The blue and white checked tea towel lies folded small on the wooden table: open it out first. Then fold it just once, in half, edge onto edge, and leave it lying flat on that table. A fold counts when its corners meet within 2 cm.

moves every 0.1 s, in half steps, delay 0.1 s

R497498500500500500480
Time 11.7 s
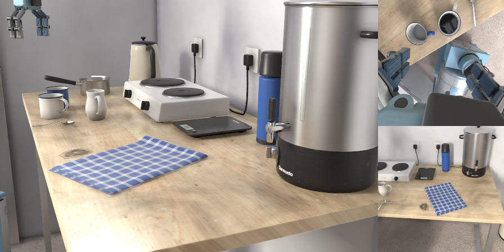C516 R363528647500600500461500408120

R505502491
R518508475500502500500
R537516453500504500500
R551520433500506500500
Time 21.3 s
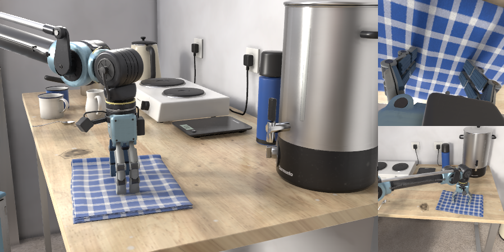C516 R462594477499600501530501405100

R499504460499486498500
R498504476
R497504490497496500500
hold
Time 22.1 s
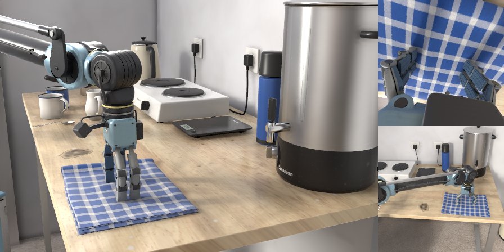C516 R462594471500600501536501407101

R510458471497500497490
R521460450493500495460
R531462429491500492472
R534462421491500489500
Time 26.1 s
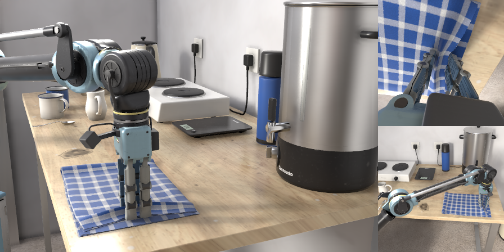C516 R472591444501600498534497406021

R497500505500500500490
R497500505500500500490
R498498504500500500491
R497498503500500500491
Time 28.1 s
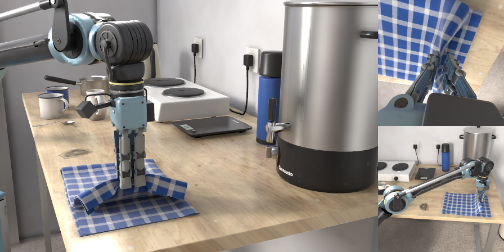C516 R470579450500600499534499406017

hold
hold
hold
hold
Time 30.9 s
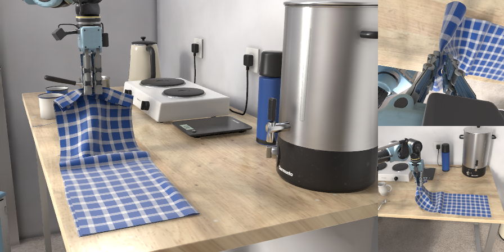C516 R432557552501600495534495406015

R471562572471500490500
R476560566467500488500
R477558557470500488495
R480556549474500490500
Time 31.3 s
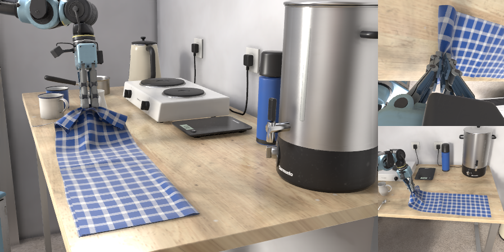C516 R427570566509596474533472410005

R483552542478500492500
R484550538481500492500
R485550535482500494500
R487546531484500493500
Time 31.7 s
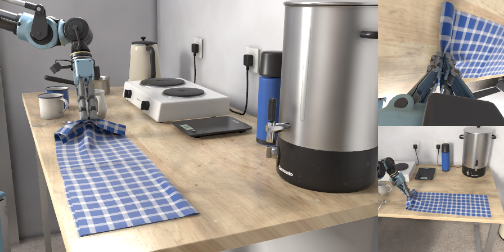C516 R425580573514591461531458415004

R490536526485500494500
R493520516
hold
hold
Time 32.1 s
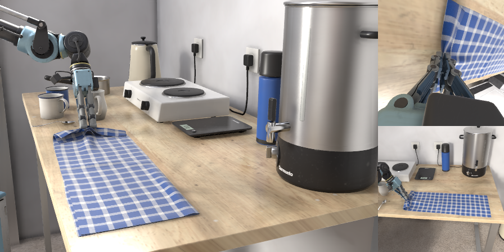C516 R423587577517587453530450419004

hold
R497496503501500502520
R497496505503500500500
R495496507503500500500
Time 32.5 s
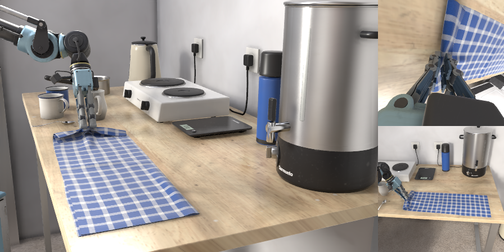C516 R423586577516587454530451418024

R495498507504500502520
R497496505507500502500
R497494503512500503500
R497488497523500507500
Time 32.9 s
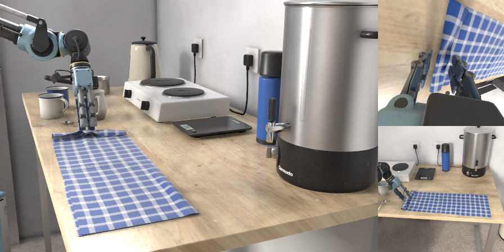C516 R422586578515590459531456416045

R501484489534500514522
R505486481540500514500
R507492477540500514500
R506496475537500514500
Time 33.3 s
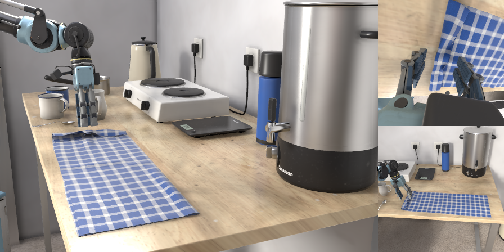C516 R423584575506599484534483407067

R504498476533500512500
R500498484521500507500
hold
hold
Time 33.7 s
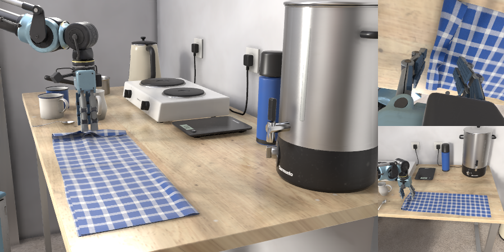C516 R424584571500600500534500406067

R498498501500500500500
hold
hold
R502510506
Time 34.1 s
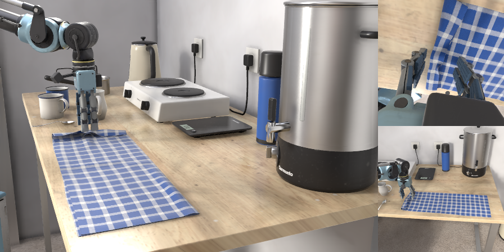C516 R424584571500600500535500406067

R506522511
R507528512498500501500
R504522512
R503514507
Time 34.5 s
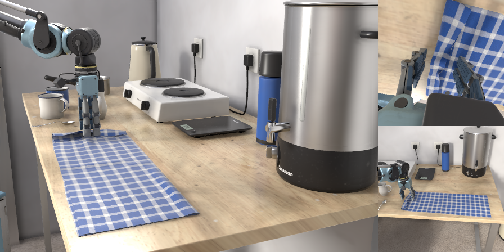C516 R425589573500600500534500406067

hold
R498498501
hold
hold
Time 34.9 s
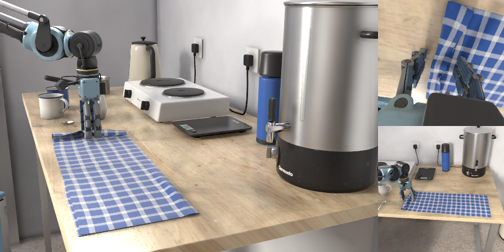C516 R426591574499600500534500406067

R498500501
R498504501
R498508501
R498508501
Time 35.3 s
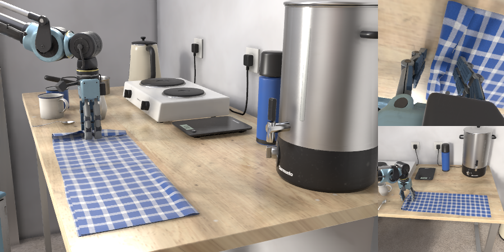C516 R426592574500600500534500406066

R498506501
R498498501
hold
hold
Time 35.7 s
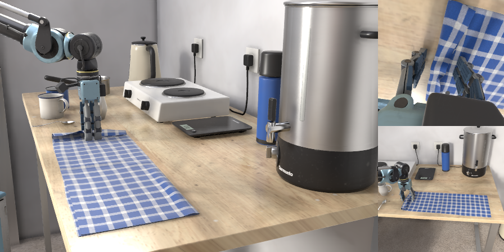C516 R426592574500600499534500406067

hold
hold
hold
R497496505
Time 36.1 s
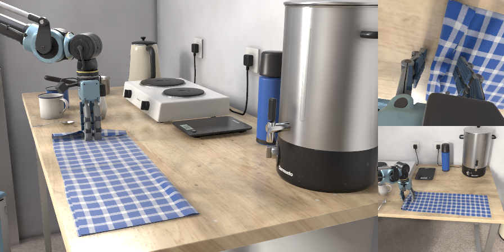C516 R426592574500600500534500406067

R493494513
R489496522502500499500
R488496527
R488496530
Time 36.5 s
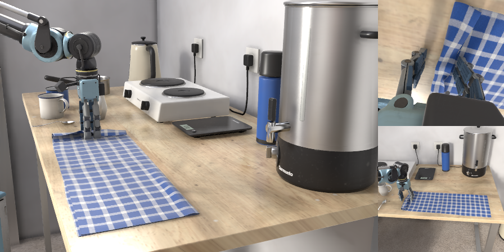C516 R424592577500600500534500406067

R488496530
R487498531
R486496534
R485494535
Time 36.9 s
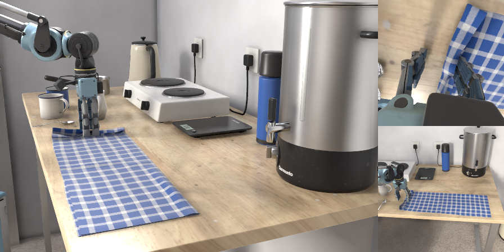C516 R422592584500600500534500406067

R485494535
R484494538
R484494538500498500490
R483494537
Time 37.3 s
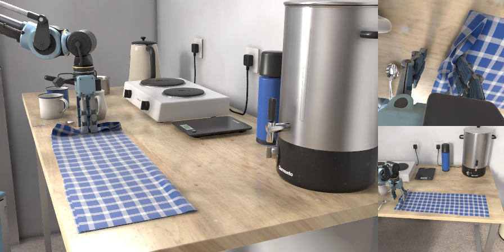C516 R419591591500600500535500406066

R482490532500498500500
R478472518500488500500
R474454500502474499490
R468456482502462499500
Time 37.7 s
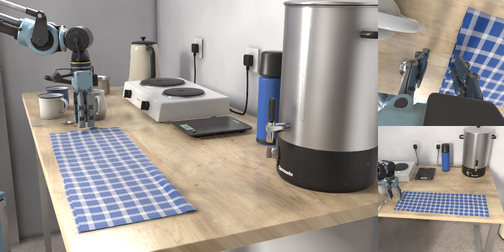C516 R415586595500600500543499410047

R463470470500454500500
R456482464500450500500
R453486461500448500500
R453488461500446500500
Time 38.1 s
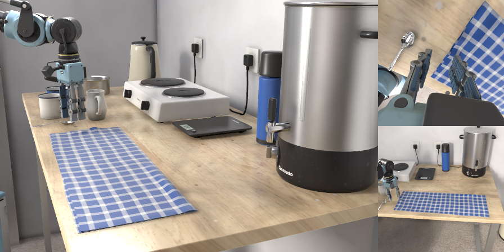C516 R408581589500600501568500427047

R456490461497448500500
R464490468497458500500
R471492477500470500500
R484496487500484500500
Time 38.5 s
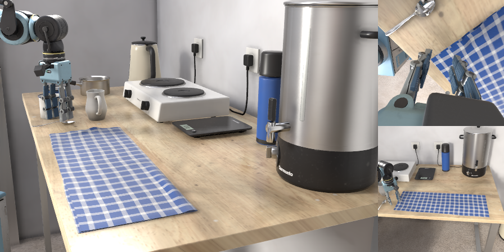C516 R399580581500600501590500456047

hold
hold
hold
R511494481498500501534
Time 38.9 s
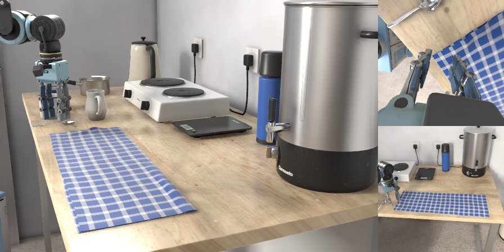C516 R399580580500600500591500458047

R527490458
R546486430
R558484410
R567484392
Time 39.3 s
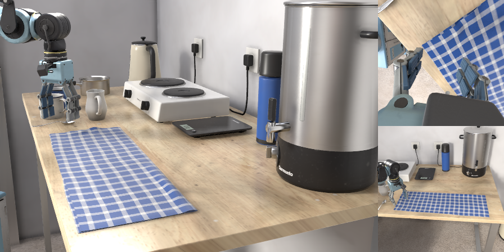C516 R407577567500600500591501458081

R571484384497500500520
R571488381
R572494378
R571500377
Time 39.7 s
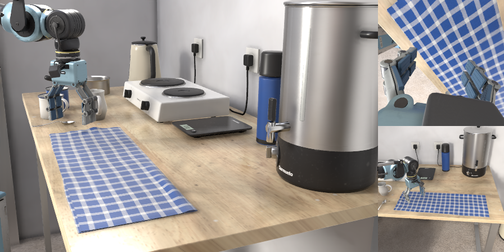C516 R422575542499600500591501458101

R569504378
R566506378
R568506377
R568506377
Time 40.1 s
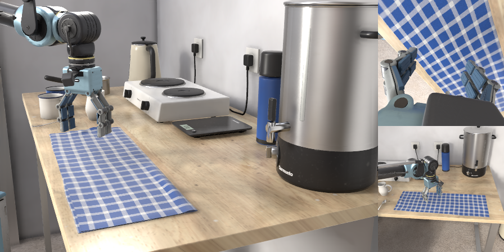C516 R435577520499600500591501458101

R569506378
R569508378
R567508379
R561512387
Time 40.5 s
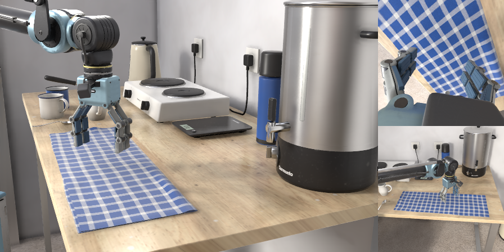C516 R449579494499600500591501458101

R554516401
R543524417
R536530433
R531534439
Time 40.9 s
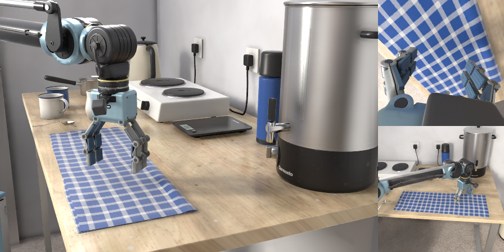C516 R460583474499600500591501458101

R528536442
R524534450
R520528461
R510514477
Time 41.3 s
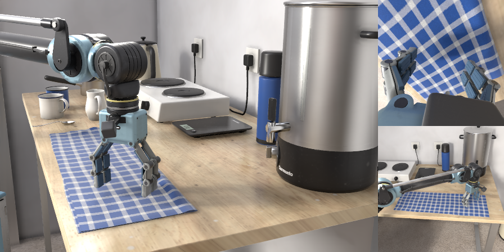C516 R466591462499600500591501458101

hold
hold
R498498501
hold
